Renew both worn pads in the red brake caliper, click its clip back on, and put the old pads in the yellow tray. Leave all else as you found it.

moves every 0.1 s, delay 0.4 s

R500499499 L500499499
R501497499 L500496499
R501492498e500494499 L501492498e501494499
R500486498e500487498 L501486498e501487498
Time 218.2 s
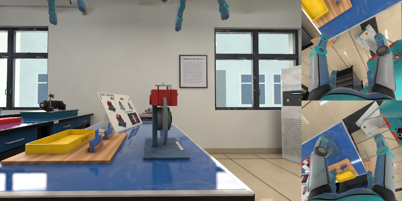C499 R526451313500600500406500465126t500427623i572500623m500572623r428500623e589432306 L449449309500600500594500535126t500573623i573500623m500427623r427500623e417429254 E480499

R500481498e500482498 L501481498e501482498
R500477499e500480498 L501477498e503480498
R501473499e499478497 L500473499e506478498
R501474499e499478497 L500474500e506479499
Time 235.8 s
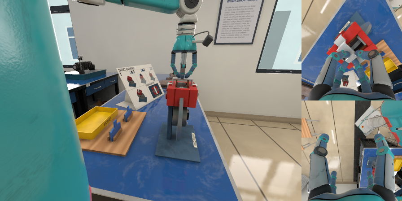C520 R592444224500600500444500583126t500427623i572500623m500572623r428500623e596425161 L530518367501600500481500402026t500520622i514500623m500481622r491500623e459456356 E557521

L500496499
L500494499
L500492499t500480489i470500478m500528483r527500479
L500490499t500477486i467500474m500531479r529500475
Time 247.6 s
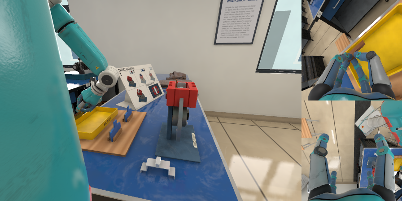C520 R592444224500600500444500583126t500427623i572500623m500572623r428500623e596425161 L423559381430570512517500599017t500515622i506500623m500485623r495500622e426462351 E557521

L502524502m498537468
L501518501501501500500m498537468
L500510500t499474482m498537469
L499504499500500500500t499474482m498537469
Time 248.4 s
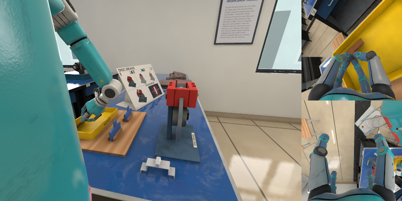C520 R592444224500600500444500583126t500427623i572500623m500572623r428500623e596425161 L425572382430570514519500598017t500515622i506500623m500485622r495500622e434471355 E557521

Lt500493496i488500493m499512494r510500494
L500498500t500501500i501500500m500499500r499500500
Lt500502500i502500500m500498500r498500500
L500498500t500503500i503500500m500497500r498500500
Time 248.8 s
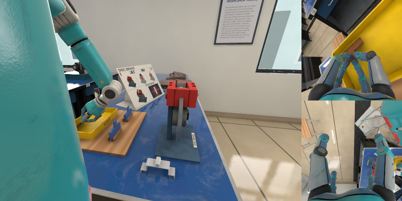C520 R592444224500600500444500583126t500427623i572500623m500572623r428500623e596425161 L425572382429570513518500598017t500515622i506500623m500485622r495500622e434471355 E557521

Lt500504499i503500499m500497499r497500499
Lt500506501i513500500m500494500r486500500
Lt500504500m500496500r484500499
Lt500500501m500499501r485500500
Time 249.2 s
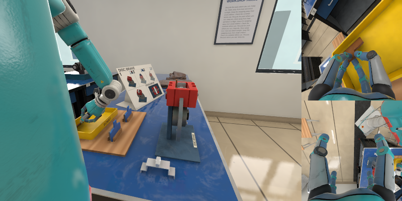C520 R592444224500600500444500583126t500427623i572500623m500572623r428500623e596425161 L425572382429570513518500598023t500518622i509500623m500482623r492500623e434471355 E557521

Lr490500499
L503493499m500501500
L508486498r499500500
L512477497500500499500r502500500
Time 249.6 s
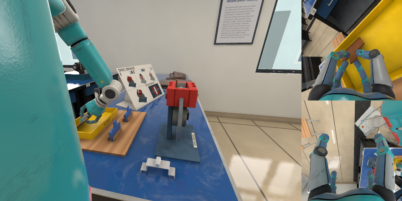C520 R592444224500600500444500583126t500427623i572500623m500572623r428500623e596425161 L425572382430570513518500598032t500523623i519500623m500478623r479500623e434471355 E557521

L515470496499500497500r505500501
L520472494498500492500r506500501
L526482490497500484500
L529489488496500479500
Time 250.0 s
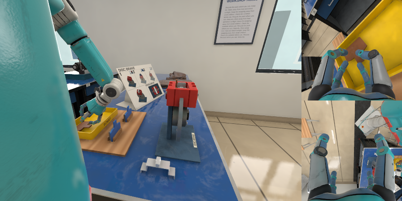C520 R592444224500600500444500583126t500427623i572500623m500572623r428500623e596425161 L427569381430570513518500598029t500521623i522500623m500479623r472500622e432468354 E557521

L530491488496500478500r502500500
L529491488495500478500
L529492488495500477500
L529492489496500478500
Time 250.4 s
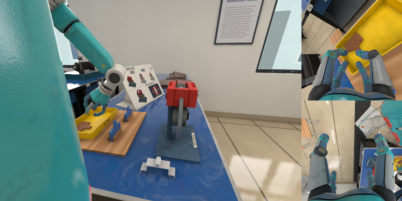C520 R592444224500600500444500583126t500427623i572500623m500572623r428500623e596425161 L438560378443582511519500598029t500521623i522500623m500479623r477500623e425460350 E557521

L529493489496500478500
L524494490496500481500
L517495492497500486500
L510496496498499492500
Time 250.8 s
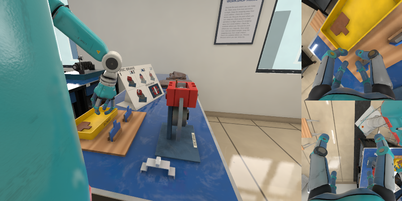C520 R592444224500600500444500583126t500427623i572500623m500572623r428500623e596425161 L452557373474596505519500598029t500521623i522500623m500479623r478500623e418456345 E557521

hold
L500498499500500499500
L500499499
hold
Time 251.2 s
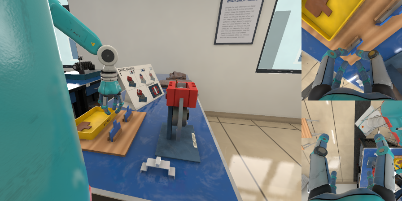C520 R592444224500600500444500583126t500427623i572500623m500572623r428500623e596425161 L462555369498600501519500598029t500521623i522500623m500479623r478500623e414454342 E557521

hold
hold
hold
L500509499
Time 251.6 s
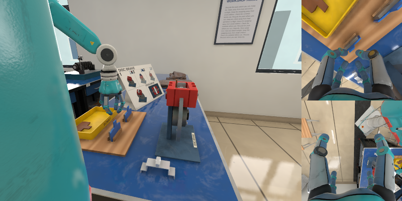C520 R592444224500600500444500583126t500427623i572500623m500572623r428500623e596425161 L463555369500600500518500598029t500521623i522500623m500479623r478500623e414454342 E557521

L500519499
L500523500
L500521501t500496500i496500500m500504500r505500500
L500517500t500495500i495500500m500505500
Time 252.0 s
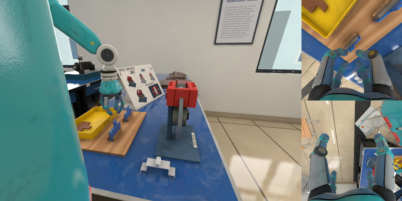C520 R592444224500600500444500583126t500427623i572500623m500572623r428500623e596425161 L463555369500600500518500598029t500521623i522500623m500479623r478500623e415455343 E557521

L499512499t500495500i495500500r506500500
L499506499t500495500i495500500m500505500r506500500
Lt500500499i495500500m500501500r506500500
Lt500501500i495500500r506500500
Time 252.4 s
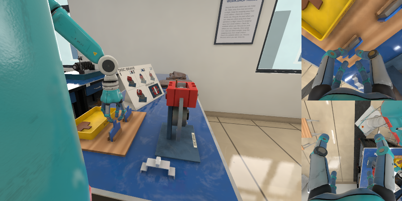C520 R592444224500600500444500583126t500427623i572500623m500572623r428500623e596425161 L463566369500600500518500598026t500520623i520500623m500480623r480500623e420459347 E557521

Li494500500r506500500
Li494500500r506500500
Li494500500r506500500
L500498500i494500499r507500499
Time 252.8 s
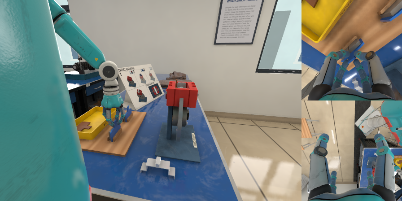C520 R592444224500600500444500583126t500427623i572500623m500572623r428500623e596425161 L463568369500600500518500598022t500518623i515500623m500482624r487500624e421459348 E557521

Li494500500r502500499
Lt500492496i490500494m500510495r511500493
Lt500481490i476500481m500525485r526500480
Lt500478487i471500475m500530480r531500475
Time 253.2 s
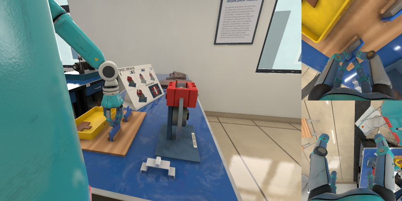C520 R592444224500600500444500583126t500427623i572500623m500572623r428500623e596425161 L463568369500600500518500598023t500519624i509500624m500482624r492500624e421459348 E557521

Lt500480488
L500496500i473500478m500528482
L499486499
L500474499
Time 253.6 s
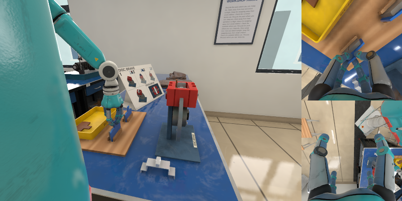C520 R592444224500600500444500583126t500427623i572500623m500572623r428500623e596425161 L463568369500600500518500598018t500516623i506500623m500484622r494500623e421459348 E557521

L505459499
L511448499t500479487i471500476m500529480r531500474
L520445499t500477485i468500472m500532476r533500470
L528446499t500474482i466500467m500535472r536500465
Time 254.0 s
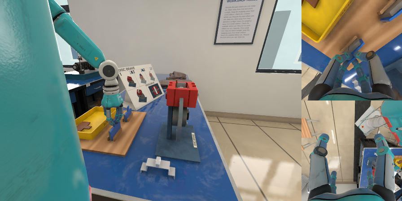C520 R592444224500600500444500583126t500427623i572500623m500572623r428500623e596425161 L463565369500600500518500598018t500516622i506500623m500485622r494500623e418457346 E557521

L538452499t500473481i465500465m500536470r537500463
L545457497500500501500
L548459497i465500466
L549459497500500501500e534496516
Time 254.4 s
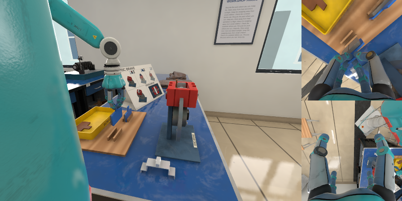C520 R592444224500600500444500583126t500427623i572500623m500572623r428500623e596425161 L470544369500600501518499598017t500516622i506500623m500485622r494500623e414453341 E557521

L548459496e538491514
L548458496e539491512
L547459497500501501500
L548460499
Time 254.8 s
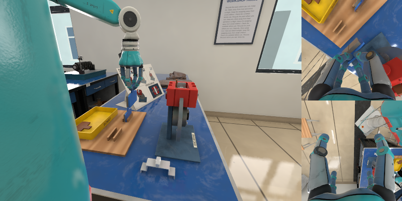C520 R592444224500600500444500583126t500427623i572500623m500572623r428500623e596425161 L487528368499600501518500598017t500515622i506500623m500485622r494500623e421453346 E557521

L548461500
L547465499
L544484498
L538506498
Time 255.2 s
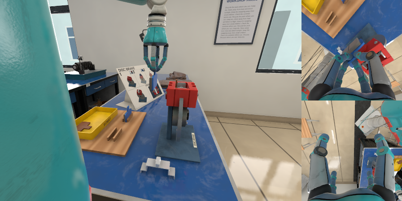C520 R592444224500600500444500583126t500427623i572500623m500572623r428500623e596425161 L511508367498600500519500598017t500515622i506500623m500485622r494500623e444449353 E557521

L523517499
L508518499
L499510499501500500500
Le500497499
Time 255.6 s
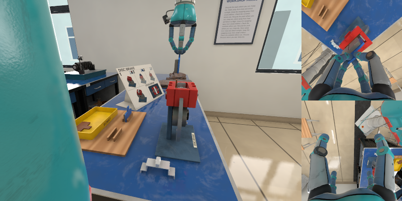C520 R592444224500600500444500583126t500427623i572500623m500572623r428500623e596425161 L531499367497600500519500598017t500516622i506500623m500485622r494500623e463448353 E557521

L499497499500500500500
hold
hold
Li466500467
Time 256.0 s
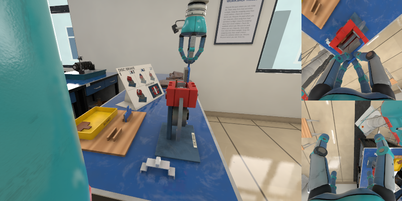C520 R592444224500600500444500583126t500427623i572500623m500572623r428500623e596425161 L535506367497600501519500598017t500516622i506500623m500485622r494500623e465449354 E557521

hold
hold
L499503498500500499500
L499509498500501497500
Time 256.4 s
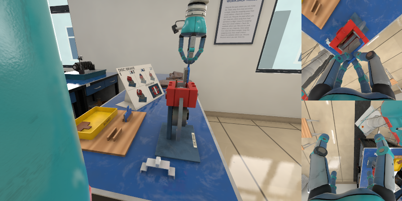C520 R592444224500600500444500583126t500427623i572500623m500572623r428500623e596425161 L535506367497600500519500598017t500516622i506500623m500485622r494500623e465449353 E557521

L498511498
L499512499
L501516499
L501522499
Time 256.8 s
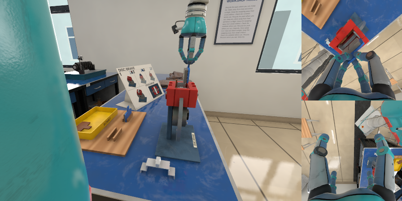C520 R592444224500600500444500583126t500427623i572500623m500572623r428500623e596425161 L535508366498600501519500598017t500516622i506500623m500485622r494500623e464450354 E557521

L500521500
L499518499
L499512499
L499508499
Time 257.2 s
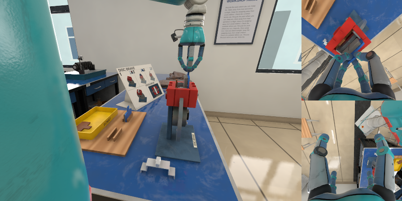C520 R592444224500600500444500583126t500427623i572500623m500572623r428500623e596425161 L536515366500600500520500598017t500516622i506500623m500485622r494500623e465453355 E557521

L500503499
hold
Lt500473480i466500468m501536470
hold
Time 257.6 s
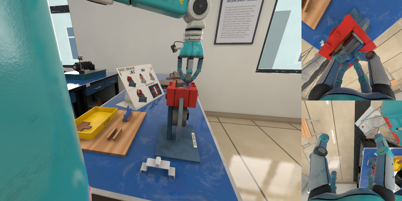C520 R592444224500600500444500583126t500427623i572500623m500572623r428500623e596425161 L536524366500600500520500598017t500516622i506500623m500485622r494500623e466456355 E557521

L499500499t500479486i472500478m501529479r530500474
L499499499t500492496i489500494m500511495r512500493
Lt500501500i501500500m500499500r499500500
Lt500502500i502500500m500498500r498500500
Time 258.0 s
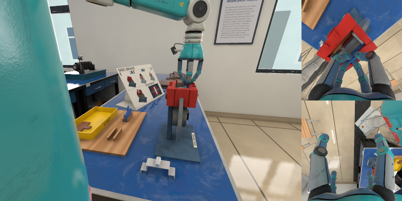C520 R592444224500600500444500583126t500427623i572500623m500572623r428500623e596425161 L536524366500600501520499598017t500515622i506500623m500485622r494500623e466456355 E557521

L499499500t500503500i503500500m500497500r497500500
Lt500503500i503500500m500497500r497500500
Lt500507500i514500499m500493500r485500499
Lt500504501i513500500m500495501r487500500
Lt500500501i510500500m500498500
